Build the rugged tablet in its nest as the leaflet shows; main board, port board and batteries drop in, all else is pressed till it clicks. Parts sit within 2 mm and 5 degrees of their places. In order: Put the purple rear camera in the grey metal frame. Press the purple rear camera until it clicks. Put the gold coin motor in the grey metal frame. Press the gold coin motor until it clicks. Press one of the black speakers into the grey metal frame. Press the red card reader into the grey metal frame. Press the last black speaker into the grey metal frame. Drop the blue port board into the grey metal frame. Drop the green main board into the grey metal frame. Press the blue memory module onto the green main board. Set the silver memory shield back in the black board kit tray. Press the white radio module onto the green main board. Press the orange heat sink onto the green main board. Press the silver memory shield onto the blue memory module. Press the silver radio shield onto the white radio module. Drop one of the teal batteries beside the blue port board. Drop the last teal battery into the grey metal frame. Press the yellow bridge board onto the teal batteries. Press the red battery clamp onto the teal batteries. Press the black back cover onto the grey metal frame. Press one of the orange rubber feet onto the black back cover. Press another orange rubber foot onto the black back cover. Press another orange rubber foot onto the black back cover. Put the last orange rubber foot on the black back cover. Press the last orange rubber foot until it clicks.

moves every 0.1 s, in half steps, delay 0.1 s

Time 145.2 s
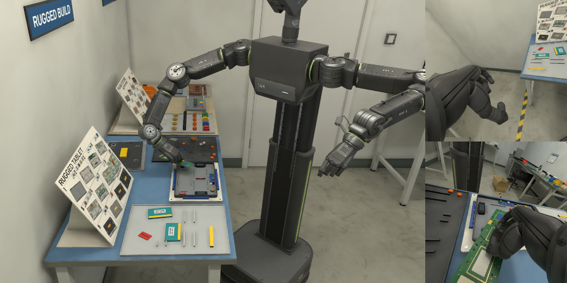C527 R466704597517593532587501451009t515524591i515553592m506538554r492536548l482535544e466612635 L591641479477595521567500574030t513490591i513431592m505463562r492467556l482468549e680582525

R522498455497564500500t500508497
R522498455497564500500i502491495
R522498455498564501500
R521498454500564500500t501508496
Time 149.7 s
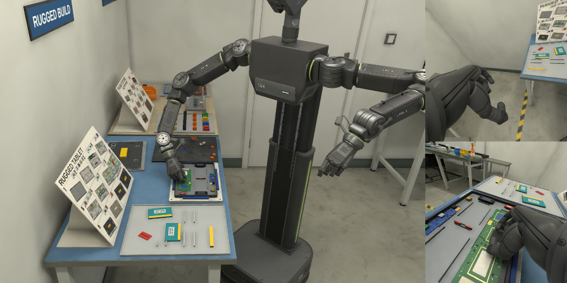C527 R477713574550586503506501400009t514524591i515553592m506537553r491536547l481535543e473626645 L591641479477595521567500574030t513490591i513431592m505463562r492467556l482468549e680582525

R503500495500500497500t501508496
Rt501509496i502490495
R503502500499500496500
R501502502499500496500
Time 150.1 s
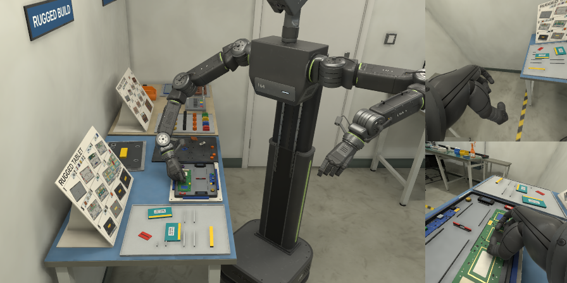C527 R477713573551586504506501400009t514523591i515553592m506537553r491536547l481535543e473626644 L591641479477595521567500574030t513490591i513431592m505463562r492467556l482468549e680582525

R500504503498500494500
hold
hold
R500502503
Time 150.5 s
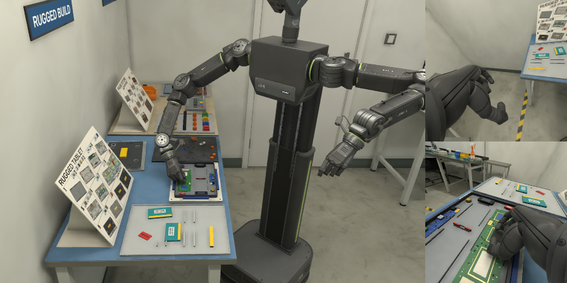C527 R477714573553585503506500400009t514523591i515553592m506537553r491536547l481535543e474627643 L591641479477595521567500574030t513490591i513431592m505463562r492467556l482468549e680582525

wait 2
Rt501505498i501495498
R500500503t499500500i500499500
Rt500499500i500501500
R500498503t500498500i500502500
R500492503t500497500i500503500
R500484506t500499500i500501500
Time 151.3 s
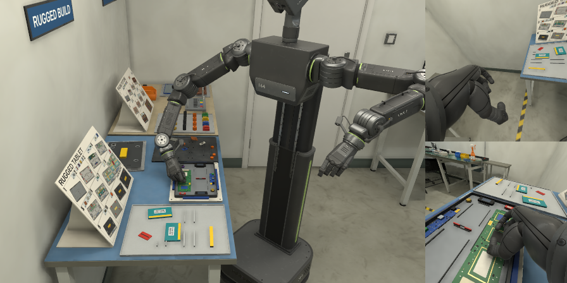C527 R477713573553584503506499400011t514522591i515554593m506537553r491536547l481535543e474627644 L591641479477595521567500574030t513490591i513431592m505463562r492467556l482468549e680582525

R498472513500498500500t499495500i499506500m500500501r500500501l500500501
R497464524500494500500t500497500i499506499m500499505r500500503l501498502
R494460549500488503500i499505499m500498506r500499503l501498504
R491464576500482503500m500499506r500498505l501499503
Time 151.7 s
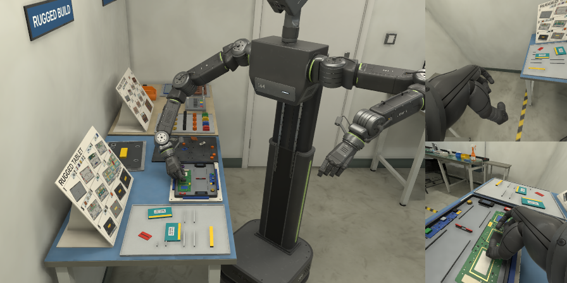C527 R476710575553585504507500400018t513518591i514560592m506537555r491536549l481534544e472624647 L591641479477595521567500574030t513490591i513431592m505463562r492467556l482468549e680582525

R487474605500476506500m500500505r500499503
R484484626498472507500r500500503l500500501
R481492642499468508500m500501503r500500503l500500501
R480496647498466510500r500500502l500500501e502466561
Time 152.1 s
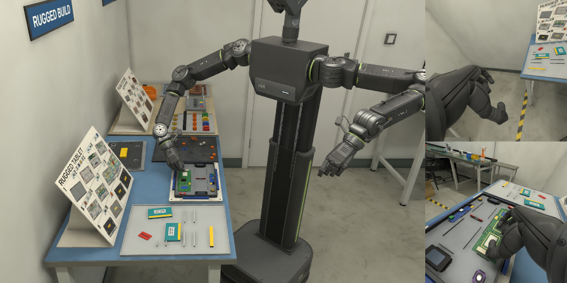C527 R474706591549586509519499402018t514518591i514561592m506536561r491534553l482533547e472618658 L591641479477595521567500574030t513490591i513431592m505463562r492467556l482468549e680582525

R480500650499464508500r500500502l501500501
R482500649496464508500r500500501l501500501
R480500650498466507500l500500501
R480498650496466508500l500500501
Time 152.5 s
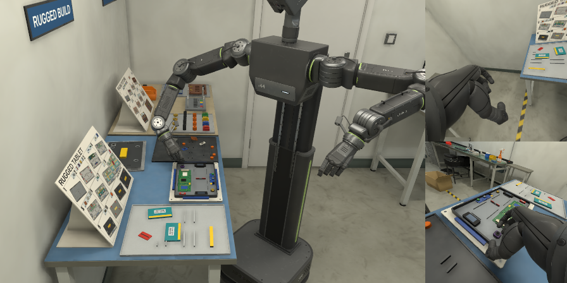C527 R471706613543589516537500407018t514518591i514561592m506537563r491534555l482533548e473613667 L591641479477595521567500574030t513490591i513431592m505463562r492467556l482468549e680582525

R481500652496466508500l500500502
R482500649496466508500
R482500640496468508500
R481502626498472507500
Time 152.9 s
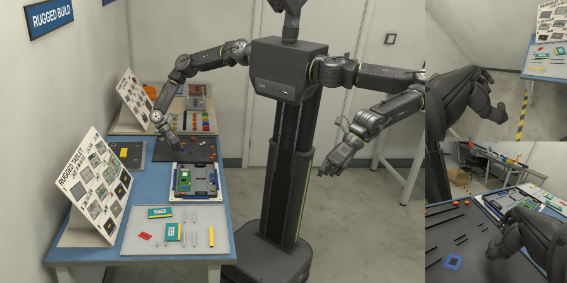C527 R467706636535591521552500415018t514518591i514561592m506537563r491534555l482533550e474610674 L591641479477595521567500574030t513490591i513431592m505463562r492467556l482468549e680582525

R486504604497476505500
R490506579498482504500
R494506549
R498508528
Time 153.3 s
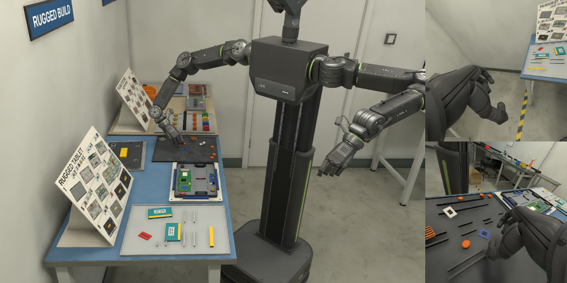C527 R465707652530593523562500422018t514518591i514561592m506537563r491534555l482533550e475609676 L591641479477595521567500574030t513490591i513431592m505463562r492467556l482468549e680582524

R500504513500496500500
R501502504
R501500502
hold
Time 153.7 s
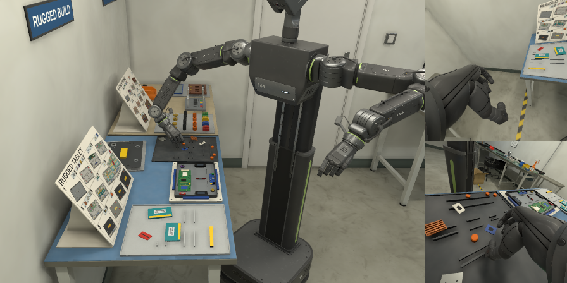C527 R464707654529593524564500423018t514518591i514561592m506537563r491534555l482533550e476610676 L591641479477595521567500574030t513490591i513431592m505463562r492467556l482468549e680582524

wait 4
R503498500
hold
hold
hold
R509502498503500497500
R516508494506500495500
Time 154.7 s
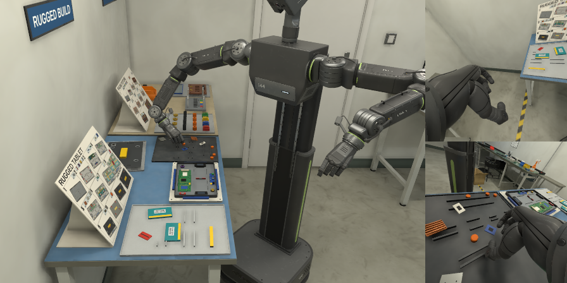C527 R465707654529592524564500423018t514518591i514561592m506537563r491534555l482533550e475609676 L591641479477595521567500574030t513490591i513431592m505463562r492467556l482468549e680582524

R527514488509500489500e496514483
R535518486511500485500e493520477
R538520483513500484500
R538524486513500484500
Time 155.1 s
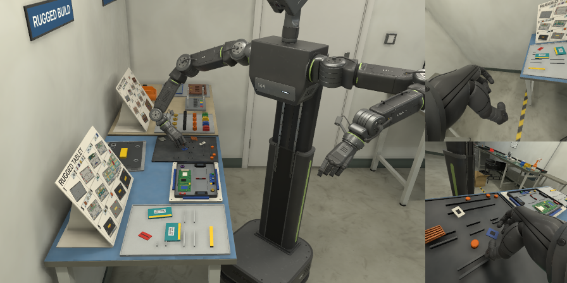C527 R469710652535589529564500423018t514518591i514561592m506537563r491534555l482533550e475612673 L591641479477595521567500574030t513490591i513431592m505463562r492467556l482468549e680583525

R529526491
R519530495
R510526499503500497500
R506522500
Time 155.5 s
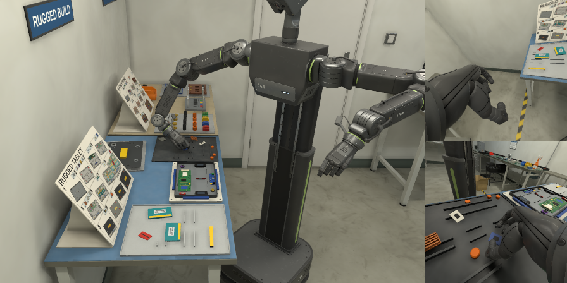C527 R473714651539586533564500423018t514518591i514561592m506537563r491534555l482533550e475617670 L591641479477595521567500574030t513490591i513431592m505463562r492467556l482468549e680583525

hold
R500508500
hold
hold
